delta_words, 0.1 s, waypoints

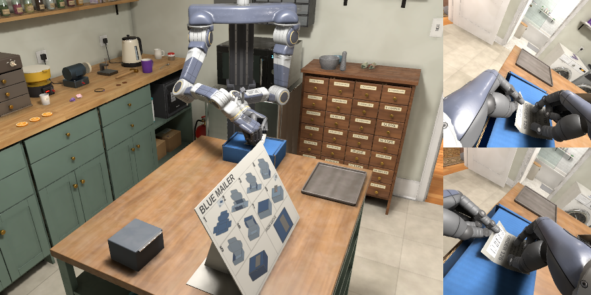R 125 714 1483, 13 98 17, 91 -5 -41, 11, tips 15 28 125, 15 65 126, 6 44 74, -10 40 66, -21 39 60. L 155 698 1536, -3 42 -91, -99 -13 -3, 0, tips 5 -47 122, 20 -47 125, 6 -44 74, -10 -40 66, -21 -39 59. Base. Camera 1685, -1 45 89, 100 2 0

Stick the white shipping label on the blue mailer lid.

R down 5 tipaway 0 open 1t497499500i500500500m500500500r500500500l500500500 L up 1 tipaway 0t502500500i501493502m500500499r500500499l501500499 B500500500
